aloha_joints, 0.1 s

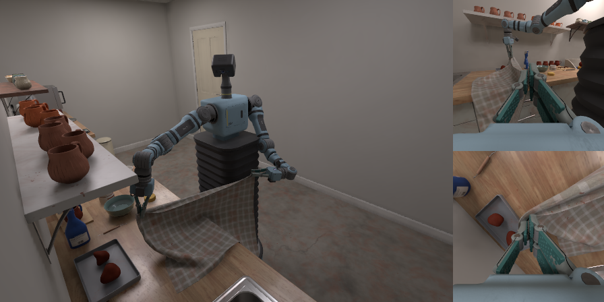R joints 28 72 51 47 -100 -4, 257 -694 1088, -10 -17 -98, 57 80 -20, 2. L joints 30 -13 42 85 -105 75, 335 -104 1062, -38 -91 19, -92 39 1, 2. Torso joints 481. Camera 1102 -954 1678, -70 60 -39, 67 74 -4
[0.523, -0.221, 0.732, 1.489, -1.840, 1.314, 0.01, 0.486, 1.256, 0.895, 0.823, -1.737, -0.071, 0.01, 0.481]

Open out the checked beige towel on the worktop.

[0.535, -0.222, 0.769, 1.499, -1.837, 1.359, 0.00, 0.532, 1.256, 0.896, 0.809, -1.744, 0.016, 0.00, 0.481]
